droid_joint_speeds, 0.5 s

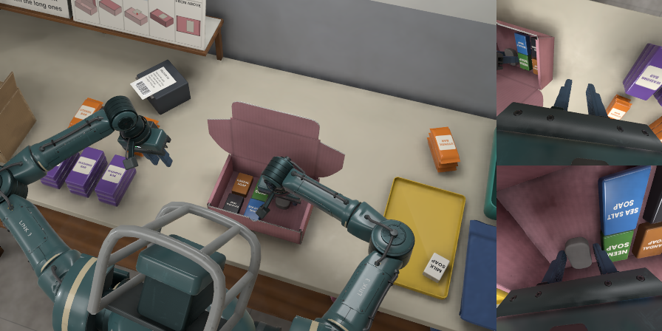R joints 89 21 -94 92 73 -81 74, 519 -46 17, 27 -1 -96, 3 100 0, 51. L joints 104 64 -88 107 104 -86 45, 454 257 149, 14 -24 -96, 2 97 -24, 28. Torso joints 254. Base. Camera -224 -235 1305, 52 20 -83, 32 -95 -3

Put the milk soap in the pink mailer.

[0.10, -0.01, 0.09, 0.03, 0.11, -0.11, -0.10, 0.54, 0.00, 0.00, 0.00, 0.00, 0.00, 0.00, 0.00, 0.74, 0.000, 0.000, 0.000, 0.000]
